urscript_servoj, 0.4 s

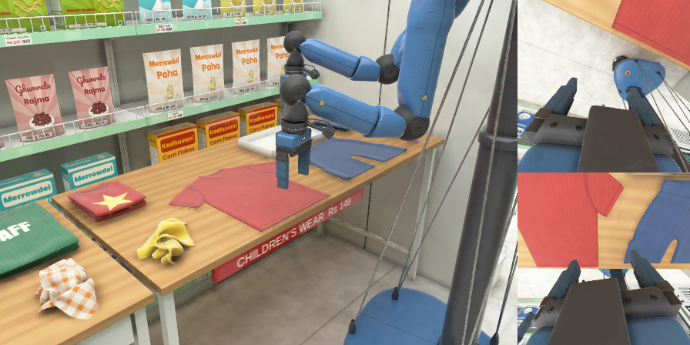R joints -30 30 82 0 -112 30, 531 43 1061, 0 0 -100, 0 -100 0, 94. L joints 45 -4 119 0 -114 -45, 302 435 1005, 0 0 -100, 0 -100 0, 94. Torso joints 830. Base. Camera -201 1316 1454, 52 -75 -40, -82 -57 -1
servoj([-0.5220, 0.5237, 1.4325, -0.0004, -1.9569, 0.5218]) # right
rq_move(0) # right
servoj([0.7816, -0.0773, 2.0738, -0.0008, -1.9958, -0.7824]) # left
rq_move(0) # left
set_torso([0.830])
set_base([0.000, 0.000, 0.0000])

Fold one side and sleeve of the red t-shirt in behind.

servoj([0.7807, -0.0773, 2.0739, -0.0013, -1.9956, -0.7818]) # left
set_base([0.002, 0.001, 0.0048])
